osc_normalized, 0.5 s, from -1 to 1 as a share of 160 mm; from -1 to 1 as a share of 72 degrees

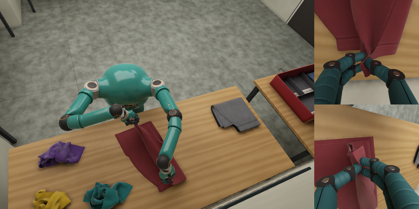R 357 65 976, -18 47 -87, -32 80 50, 0, tips 0 -17 143, 12 -5 144, -12 -4 144. L 718 249 901, 14 25 -96, -38 91 18, 0, tips 0 3 145, 12 -10 146, -12 -9 145. Base. Camera 985 46 2130, -54 12 -83, 10 99 8

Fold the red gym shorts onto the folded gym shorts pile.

[0.035, -0.090, -0.105, 0.044, 0.018, 0.000, 1.00, 0.000, 0.000, 0.000, 0.000, 0.000, 0.000, 0.000, 0.000, 0.000, 0.009, -0.032, -0.046, 0.032, 0.006, -0.003, 1.00, 0.000, 0.000, 0.000, 0.000, 0.000, 0.000, 0.000, 0.000, 0.000, 0.000, 0.000, 0.000]
